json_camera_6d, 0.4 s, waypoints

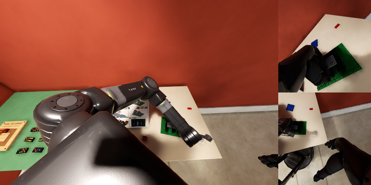R 471 279 320, -59 67 45, 47 -18 87, 96, tips 15 -12 123, 21 106 124, 4 106 125, -13 107 122, -28 104 102. L 267 241 647, -3 60 80, -20 78 -59, 16, tips 16 -25 107, 17 -67 107, 7 -46 62, -10 -43 56, -22 -42 51. Base. Head 40 52. Camera 722, 0 -62 -79
{"right": {"position": [0.471, 0.279, 0.320], "rotation": [-0.660, -0.722, 0.207, 0.465, -0.178, 0.867], "gripper": 0.096, "thumb": [0.015, -0.012, 0.123], "index": [0.021, 0.106, 0.124], "middle": [0.004, 0.106, 0.125], "ring": [-0.013, 0.107, 0.122], "little": [-0.028, 0.104, 0.102]}, "left": {"position": [0.267, 0.241, 0.647], "rotation": [0.979, 0.178, -0.096, -0.201, 0.782, -0.590], "gripper": 0.016, "thumb": [0.016, -0.025, 0.107], "index": [0.017, -0.067, 0.107], "middle": [0.007, -0.046, 0.062], "ring": [-0.010, -0.043, 0.056], "little": [-0.022, -0.042, 0.051]}, "base": [0.000, 0.000, 0.000], "head": [0.697, 0.908]}

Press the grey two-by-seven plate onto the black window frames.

{"right": {"position": [0.471, 0.279, 0.320], "rotation": [-0.661, -0.721, 0.208, 0.466, -0.178, 0.867], "gripper": 0.096, "thumb": [0.015, -0.012, 0.123], "index": [0.021, 0.106, 0.124], "middle": [0.004, 0.106, 0.125], "ring": [-0.013, 0.107, 0.122], "little": [-0.028, 0.104, 0.102]}, "left": {"position": [0.268, 0.247, 0.656], "rotation": [0.980, 0.162, -0.116, -0.200, 0.786, -0.585], "gripper": 0.001, "thumb": [0.016, -0.028, 0.106], "index": [0.018, -0.062, 0.106], "middle": [0.007, -0.046, 0.062], "ring": [-0.010, -0.042, 0.056], "little": [-0.022, -0.042, 0.051]}, "base": [0.000, 0.000, 0.000], "head": [0.696, 0.908]}
